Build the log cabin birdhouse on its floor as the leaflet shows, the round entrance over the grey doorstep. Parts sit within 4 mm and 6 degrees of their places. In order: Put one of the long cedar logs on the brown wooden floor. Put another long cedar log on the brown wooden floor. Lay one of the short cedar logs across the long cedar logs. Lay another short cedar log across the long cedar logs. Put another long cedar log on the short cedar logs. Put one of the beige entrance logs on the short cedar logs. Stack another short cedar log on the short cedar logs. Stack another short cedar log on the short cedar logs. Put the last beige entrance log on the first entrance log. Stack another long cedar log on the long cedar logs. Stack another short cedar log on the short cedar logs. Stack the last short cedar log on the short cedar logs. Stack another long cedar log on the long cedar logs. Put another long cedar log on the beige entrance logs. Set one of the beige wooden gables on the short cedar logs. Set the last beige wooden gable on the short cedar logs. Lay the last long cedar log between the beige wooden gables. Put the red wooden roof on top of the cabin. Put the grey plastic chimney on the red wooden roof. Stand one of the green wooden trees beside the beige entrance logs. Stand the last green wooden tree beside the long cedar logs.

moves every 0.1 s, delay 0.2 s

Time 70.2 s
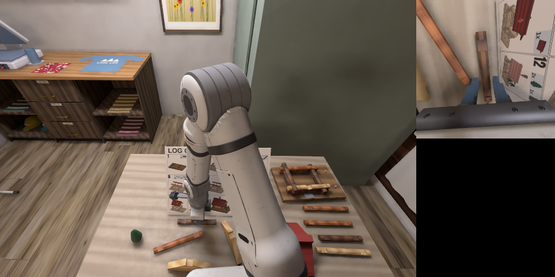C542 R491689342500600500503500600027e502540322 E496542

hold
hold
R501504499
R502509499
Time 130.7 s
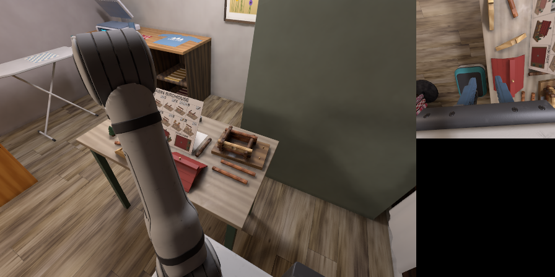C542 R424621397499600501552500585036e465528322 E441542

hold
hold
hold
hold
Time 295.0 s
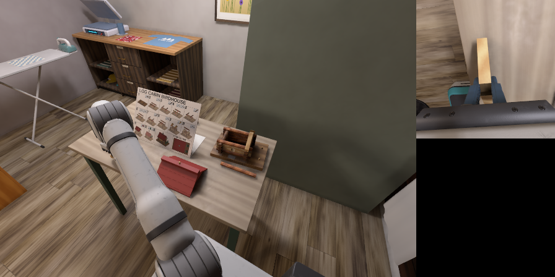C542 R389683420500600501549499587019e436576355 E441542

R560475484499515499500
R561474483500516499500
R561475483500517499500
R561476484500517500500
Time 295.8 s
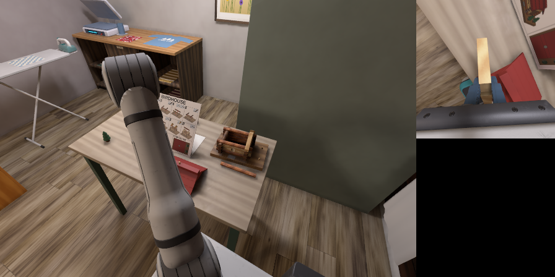C542 R436662407499600501581500559019e463542342 E441542

R558481505500518500500
R556483513499518500500
R555485523499518499500
R555486530500518499500
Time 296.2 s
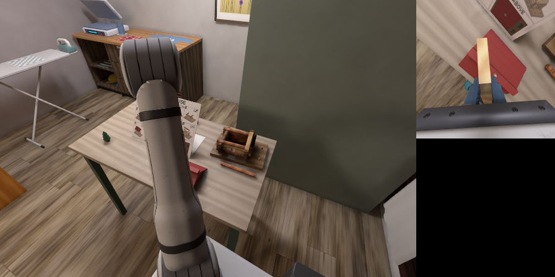C542 R461653405500600501593500536019e476534336 E441542

R553490536500518499500
R551493540500519500500
R551495544500519500500
R552494546501518499500
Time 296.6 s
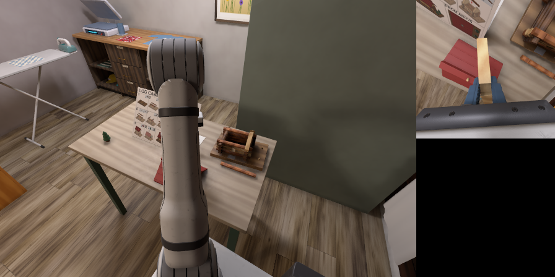C542 R483648416500600500599500510019e487536340 E441542

R551495545501516499500
R549499544501515499500
R544506540500514500500
R538514535500512500500
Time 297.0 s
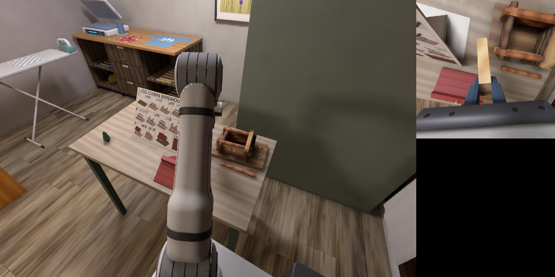C542 R505645434500600500599500484019e496546351 E441542

R528523525501509500500
R519529516501507499500
R510525508501505499500
R503517504500503500500
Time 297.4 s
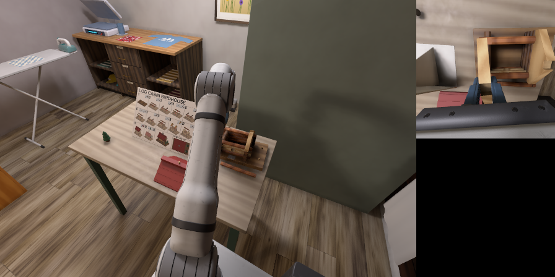C542 R521651448500600499594500467019e505562362 E441542

R500508501
hold
hold
hold
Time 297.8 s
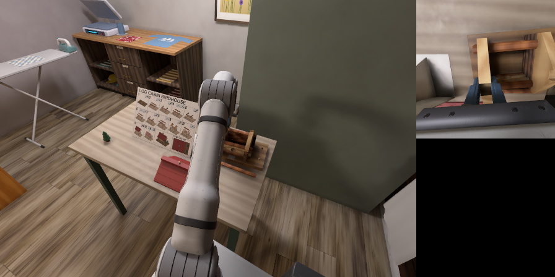C542 R524659451500600499592500462019e507567366 E441542

R499506500
R499511501
R500512501
R500509501501500500500
R500507499
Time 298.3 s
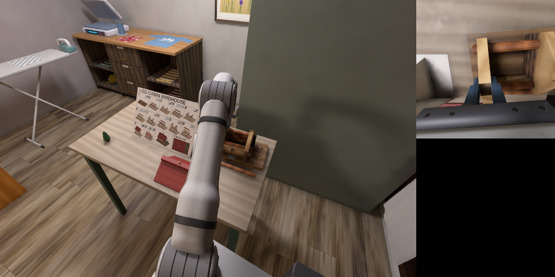C542 R524661451500600499593500462019e507569366 E441542

R500506499
R501504500
R500502500
R500501500
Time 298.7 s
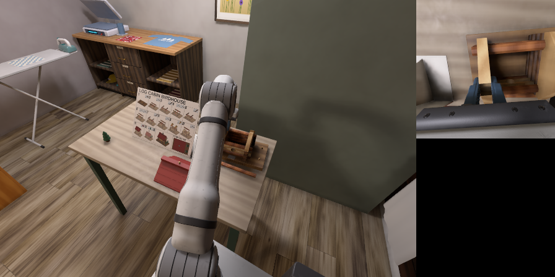C542 R524665451500600500593500462019e507570367 E441542

hold
hold
R500500500500500500514
R500500500500500500509
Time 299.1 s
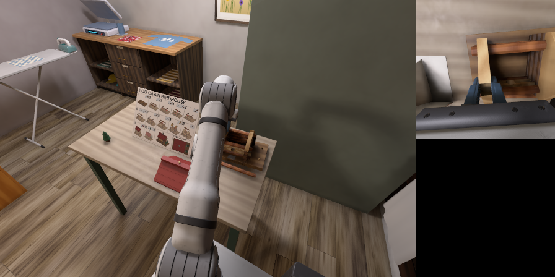C542 R524665451500600500593500462019e507570367 E441542

hold
hold
R500495499499500499508
R501488499499500498500
R499483497499499497503
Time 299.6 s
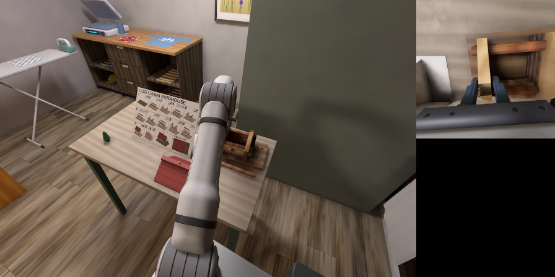C542 R524665451500600500593500462028e507570367 E441542

R496482491499496497500
R491487480500489497500
R486496468500481497500
R487505461500476497500
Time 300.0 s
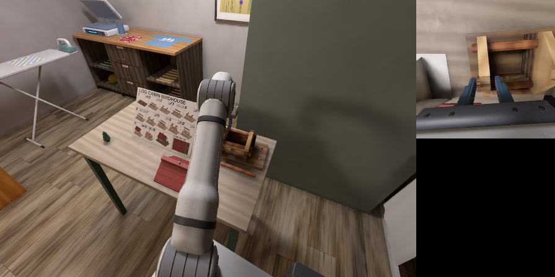C542 R523659449504600499593496464035e505566365 E441542

R493512461500473497500
R503517463499472497500
R511521466499471497500
R516523470499470498500
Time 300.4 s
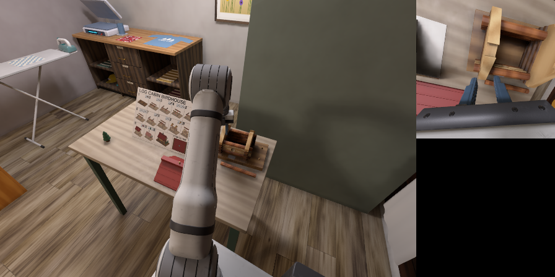C542 R519661435508600501600492496031e502553356 E441542

R520523473499470499500
R523523475499470500500
R525524476500469500500
R527525478500470500500
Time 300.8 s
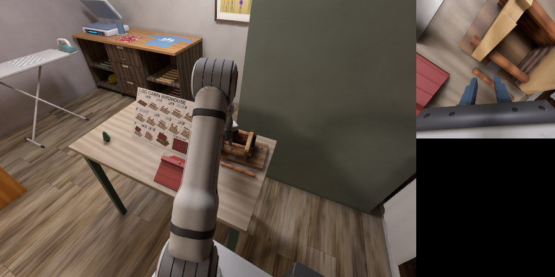C542 R525670422510599504592489538031e505549352 E441542

R528525478500471500500
R527525480500473500500
R524524481500477500500
R518520486500483499500
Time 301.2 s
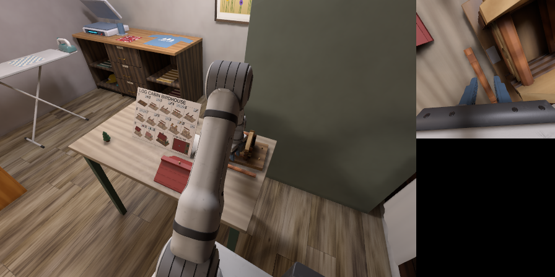C542 R536680412507599508567490573031e513550351 E441542

R511515490500489499500
R505508495500494500500
R502503498500498500500
R501501500
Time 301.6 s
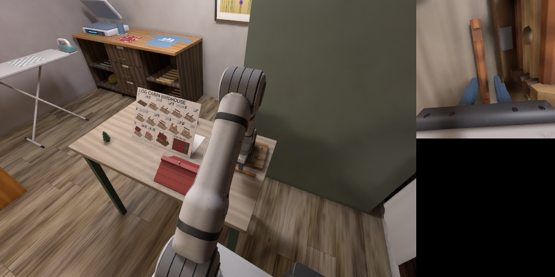C542 R543689406505599510546489588031e519554352 E441542

hold
hold
R500504500
R499509499500501500500
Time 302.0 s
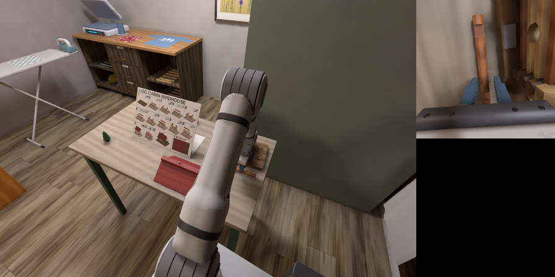C542 R544690405505599510544489589031e520554352 E441542

R499513499
R500513500
R501510500
R501507500500500500478
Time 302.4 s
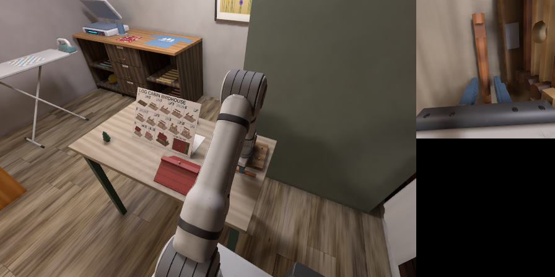C542 R544693405505599510545489589031e521556353 E441542

R500504500
hold
hold
hold
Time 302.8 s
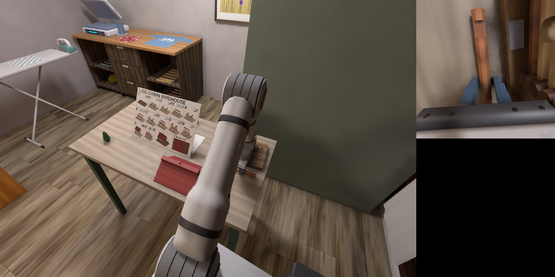C542 R544697405505599510545489589027e522559355 E441542

hold
R500498499
R500492499
R499484501
R493472508500499500500
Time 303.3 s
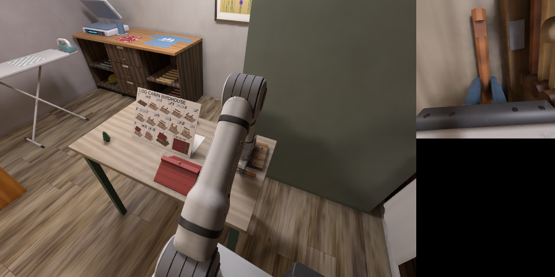C542 R544697405505599510545489589019e522559355 E441542

R485463516
R479456523500498500500
R477454527500498500500
R479455530500498500500
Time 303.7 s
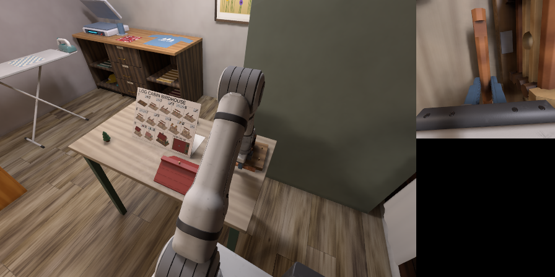C542 R541686408505599510544489589019e517553352 E441542

R483458531500498501500
R492463532499498501500
R502469533499498501500
R515476534499498500500
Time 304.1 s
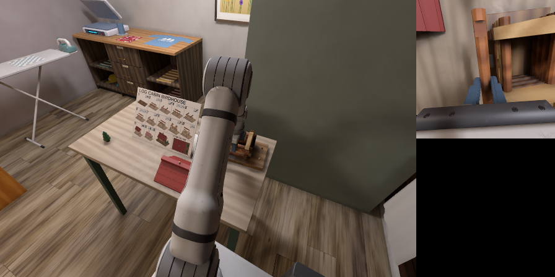C542 R533667420505599510542489590019e510547349 E441542

R525481533499498500500
R528486529
R524490523499499501500
R516495516
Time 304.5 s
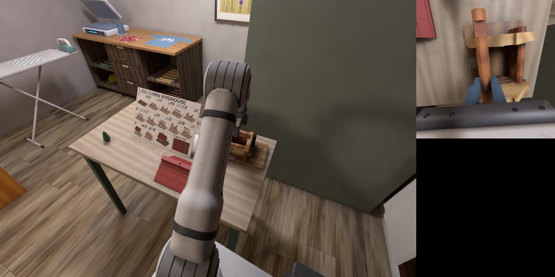C542 R538656434504600508539491592019e512551353 E441542

R510499510
R504501505500500500500
hold
hold
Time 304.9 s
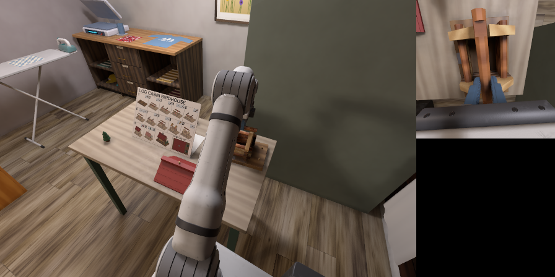C542 R545654441503600507538493592019e515558357 E441542

hold
R500506500
R500511501
R500512501
R500509501
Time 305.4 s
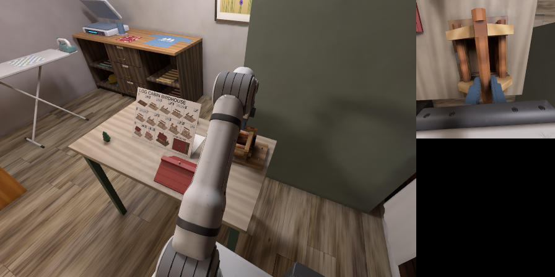C542 R545655442503600507538493592019e516559358 E441542

R500507500
R500505499
R499504500
R499502500
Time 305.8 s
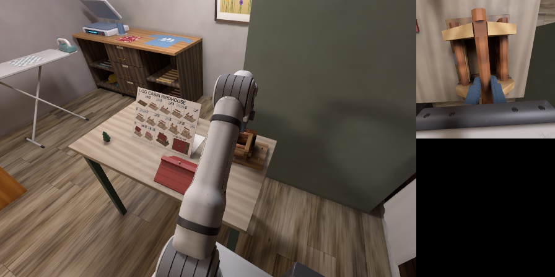C542 R546659442503600507538493592019e516561359 E441542

hold
hold
R500501500500500500514
R500501500500500500509
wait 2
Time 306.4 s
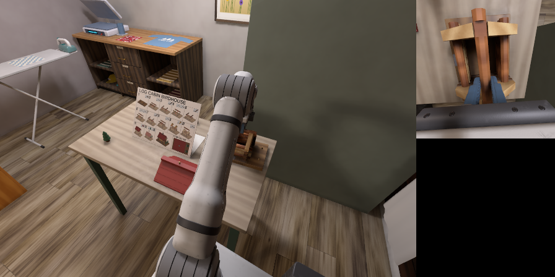C542 R545660442503600507538493592019e516561359 E441542

hold
hold
R500494499499500500508
R499485499498500501500
R492480495497500501515
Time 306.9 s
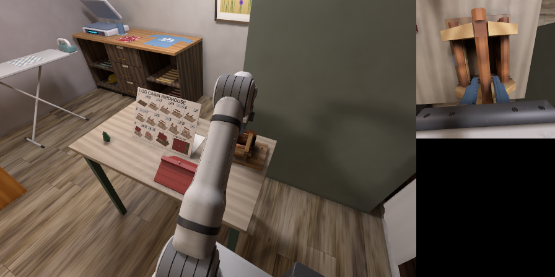C542 R545660442503600507538493592028e516561359 E441542

R480481488497500501500
R464488480497501501500
R451497473497501501500
R443506469498501501500
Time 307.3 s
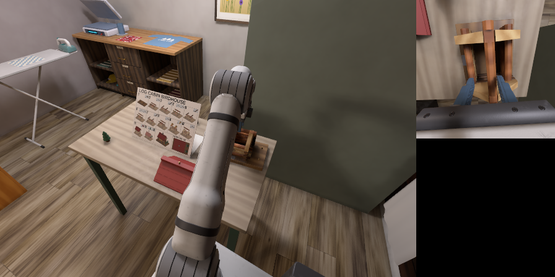C542 R539653439501600503538497592043e514558357 E441542

R441511469499502501500
R441512468
R442512467499502500500
R442513467499502500500
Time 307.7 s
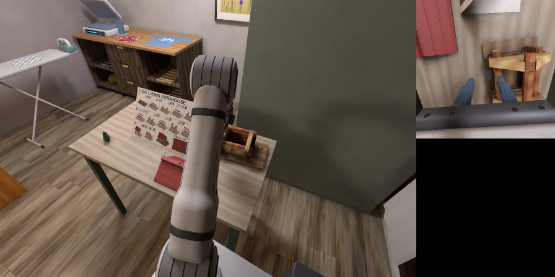C542 R516656426500600501541499591043e503547351 E441542

R441515469500502501500
R441515470500502501500
R441514470
R447512472500502500500
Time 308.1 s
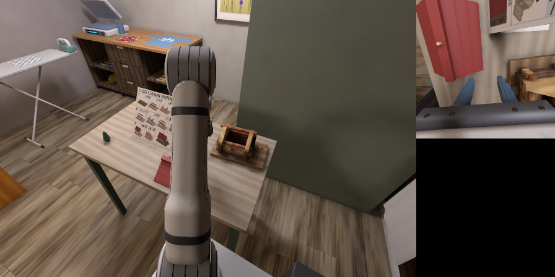C542 R491662413500600501543499590043e491540345 E441542

R456511476
R468510483
R480509490499500501500
R490507494
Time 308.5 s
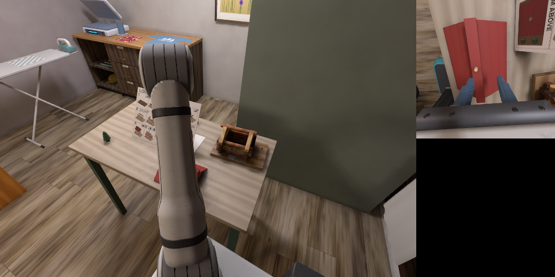C542 R471667402501600501545499589043e480538342 E441542

R496503498
hold
hold
hold
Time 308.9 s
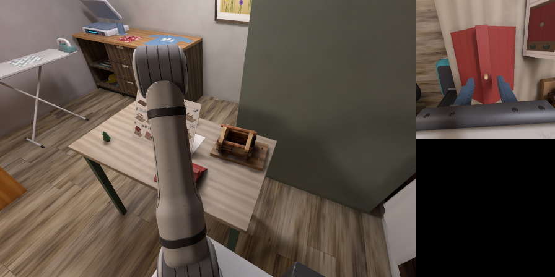C542 R466669400500600500545500589043e477539342 E441542

R501505501
R501510501
R500515501
R499517501
R499516500
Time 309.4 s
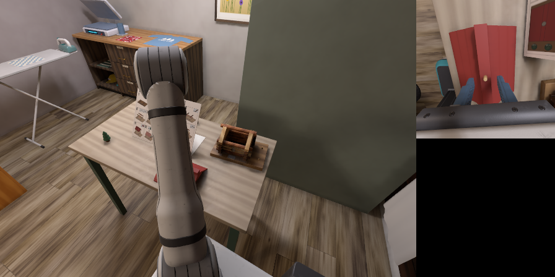C542 R467672401500600500545500589043e477540343 E441542

R500513500
R500510499
R500507499
hold
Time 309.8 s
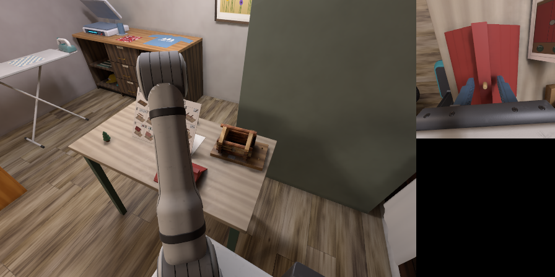C542 R466678401500600500545500589043e476544347 E441542

R500501500
R500500500500500500469
hold
hold
hold
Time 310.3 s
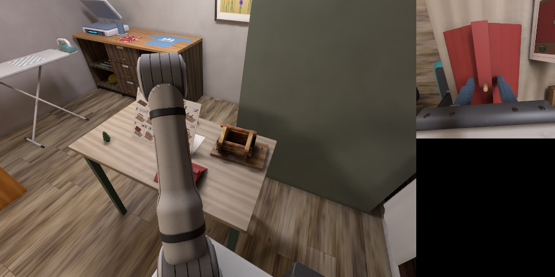C542 R466680401500600500545500589043e476545348 E441542

hold
hold
R500498500
R500491500
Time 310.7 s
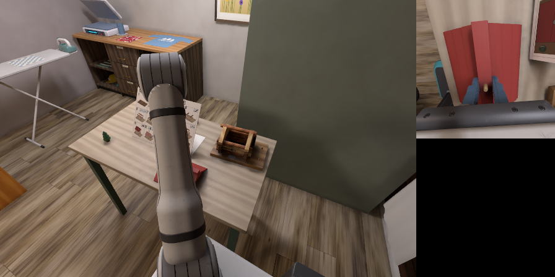C542 R466680401500600500545500589023e476545348 E441542

R502481500
R509470501
R518463502
R528461504500499500500
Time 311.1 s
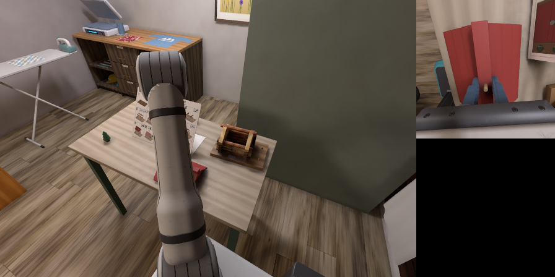C542 R466676401500600500545500589023e477543346 E441542

R536464505
R540467506500499500500
R541469508500499500500
R541471511500498500500
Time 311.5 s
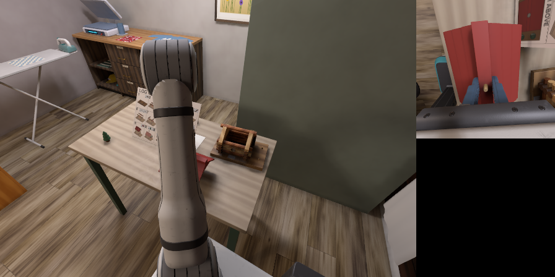C542 R477661402500600500544500590023e483535338 E441542

R541472515
R541472517500499499500
R541473519500498499500
R540475521
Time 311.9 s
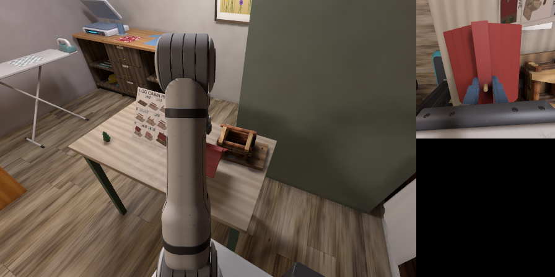C542 R494649406499600500543500591023e491532334 E441542

R539478523500499500500
R538484527500499500500
R538490530
R537498532501498499500
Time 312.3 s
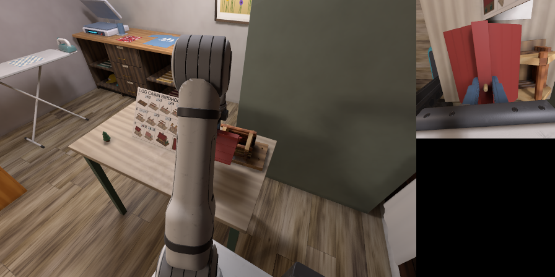C542 R511638415500600500541500591023e498534335 E441542

R535506534
R532514534
R530519535500500500500
R526520533
